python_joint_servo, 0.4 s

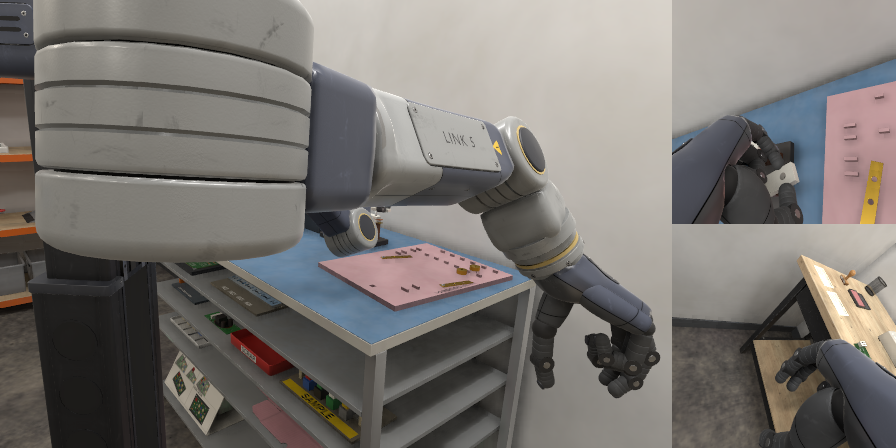R joints 65 97 -94 113 64 -60 58, 492 -240 175, 1 0 -100, 100 0 1, 49, tips 15 14 125, 24 79 126, 6 78 125, -10 40 66, -21 40 60. L joints 31 47 38 88 -25 -86 -10, 364 644 132, 0 0 -100, -40 -92 0, 8, tips 18 -31 106, 18 -63 108, 7 -45 62, -10 -42 56, -22 -42 51. Torso joints 620. Base. Camera 251 -658 428, -2 97 -25, 100 3 4
right.servo_j([1.131, 1.698, -1.647, 1.970, 1.113, -1.047, 1.007])
right.gripper.move(0.049)
right.move_thumb(0.015, 0.014, 0.125)
right.move_index(0.024, 0.079, 0.126)
right.move_middle(0.006, 0.078, 0.125)
right.move_ring(-0.010, 0.040, 0.066)
right.move_little(-0.021, 0.040, 0.060)
left.servo_j([0.542, 0.814, 0.666, 1.529, -0.439, -1.509, -0.175])
left.gripper.move(0.008)
left.move_thumb(0.018, -0.031, 0.106)
left.move_index(0.018, -0.063, 0.108)
left.move_middle(0.007, -0.045, 0.062)
left.move_ring(-0.010, -0.042, 0.056)
left.move_little(-0.022, -0.042, 0.051)
torso.move(0.620)
base.move(0.000, 0.000, 0.000)

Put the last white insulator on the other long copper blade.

right.move_thumb(0.015, 0.014, 0.124)
right.move_little(-0.022, 0.040, 0.059)
left.servo_j([0.845, 0.966, 0.704, 1.295, -0.179, -1.561, -0.717])
left.gripper.move(0.000)
left.move_thumb(0.018, -0.035, 0.104)
left.move_index(0.019, -0.056, 0.105)
left.move_middle(0.007, -0.045, 0.063)
left.move_ring(-0.011, -0.042, 0.056)
